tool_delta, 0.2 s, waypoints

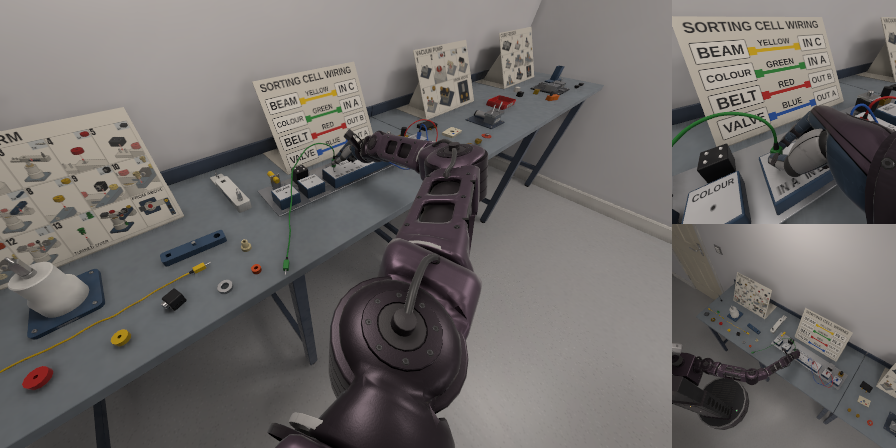R -1 411 709, -70 70 14, 15 -6 99, 2, tips 16 28 104, 13 48 106, 5 37 53, -9 36 47, -19 35 43. Base. Head -68 44. Camera 497, 0 70 72, 100 0 0

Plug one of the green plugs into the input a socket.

R497502500494499493498t499516494i503483493m500500500r500500500l500500500 B500500500
